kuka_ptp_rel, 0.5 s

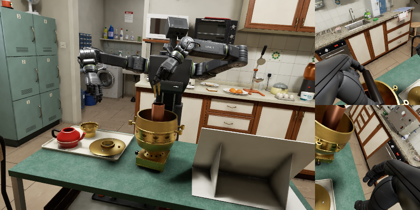R joints 108 63 -104 94 106 -56 -13, 563 -283 285, 0 0 -100, 77 64 0, 36, tips 13 15 104, 20 64 105, 6 64 105, -8 34 55, -18 33 50. L joints 115 32 -96 101 87 -56 76, 535 -17 391, -7 -43 -90, -99 15 0, 49, tips 12 2 105, 12 -81 106, 5 -38 53, -9 -36 47, -18 -35 43. Torso joints 704. Base. Camera 1371 96 532, -95 -12 -29, -15 99 8

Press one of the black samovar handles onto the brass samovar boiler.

R: PTP_REL {A1 0.18, A2 0.02, A3 0.06, A4 0.09, A5 -0.01, A6 -0.18, A7 0.13}
R: GRIP(36.3)
L: PTP_REL {A1 -8.83, A2 -9.76, A3 -4.09, A4 -4.26, A5 -14.21, A6 9.37, A7 13.21}
L: GRIP(33.9)
SET_torso({t1 -1.3})
